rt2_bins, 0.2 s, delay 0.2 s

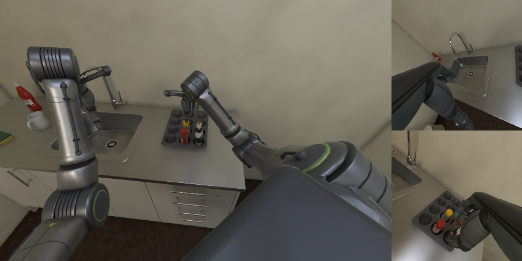R 636 -414 256, 4 7 -100, 81 -59 0, 50, tips 18 21 147, 25 89 149, 5 89 149, -15 90 145, -33 92 130. L 707 -62 384, 0 0 -100, -100 0 0, 114, tips 18 13 147, 25 -124 148, 5 -124 149, -15 -125 145, -33 -123 122. Camera 122 -55 749, 56 -46 -69, -63 -78 0

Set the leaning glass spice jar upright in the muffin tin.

1 128 128 128 128 128 128 142 128 128 128 128 128 128 128 128 128 128 128 128 128 128 128 128 128 128 128 128 128 0 128 128 128 128 128 128 128 128 128 128 128 128 128 128 128
